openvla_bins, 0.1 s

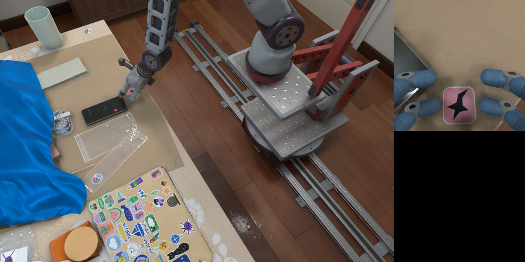R -268 -164 1088, -56 31 77, 25 -82 52, 46, tips 18 -31 131, 18 31 131, -18 31 130, -18 -31 131. Camera 850, 0 -53 -85

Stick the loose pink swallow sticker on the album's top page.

128 128 128 128 128 128 93 128 128 128 128 128 128 128 129 128 128 128 128
